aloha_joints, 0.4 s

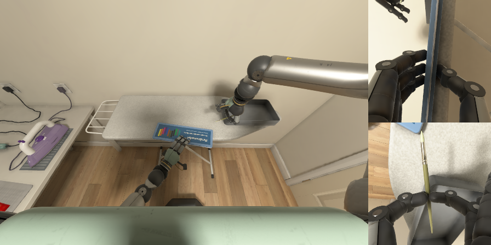R joints 104 46 -108 108 -74 -5 131, 559 -239 981, 22 -1 -98, 91 35 20, 0, tips 0 -12 129, 23 90 139, 0 7 131, -23 82 142. L joints -20 18 -31 108 0 12 4, 465 -4 888, 82 -57 6, 5 -3 -100, 9, tips 0 16 144, 23 -11 146, 0 -11 146, -23 -11 146. Torso joints 767. Base. Head 0 52. Camera 128 -1 1486, 61 0 -79, 0 -100 0
[-0.345, 0.311, -0.539, 1.882, 0.002, 0.202, 0.070, 0.07, 0.000, 0.016, 0.144, 0.023, -0.011, 0.146, 0.000, -0.011, 0.146, -0.023, -0.011, 0.146, 1.809, 0.795, -1.885, 1.878, -1.286, -0.081, 2.281, 0.00, 0.000, -0.012, 0.129, 0.023, 0.090, 0.139, 0.000, 0.007, 0.131, -0.023, 0.082, 0.142, 0.767, 0.000, 0.000, 0.000, 0.000, 0.907]

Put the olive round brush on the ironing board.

[-0.344, 0.311, -0.538, 1.879, 0.002, 0.200, 0.071, 0.11, 0.000, 0.018, 0.145, 0.023, -0.014, 0.146, 0.000, -0.014, 0.146, -0.023, -0.013, 0.146, 1.809, 0.794, -1.885, 1.876, -1.286, -0.080, 2.280, 0.00, 0.000, -0.008, 0.127, 0.023, 0.092, 0.138, 0.000, 0.001, 0.128, -0.023, 0.083, 0.142, 0.767, 0.000, 0.000, 0.000, -0.002, 0.907]
